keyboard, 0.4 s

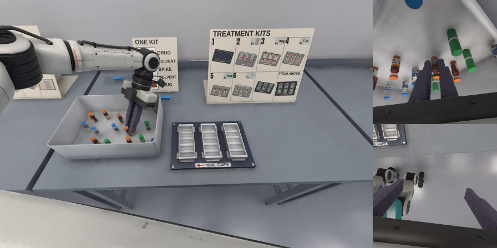R 362 164 85, 0 100 0, 98 0 -17, 128. L -217 452 331, -36 82 -45, 78 0 -63, 15. Base. Head 10 52. Camera 487, 0 79 61, 100 0 0

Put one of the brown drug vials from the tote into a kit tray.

R> s1 L> d5 r32 i1 e1 x5
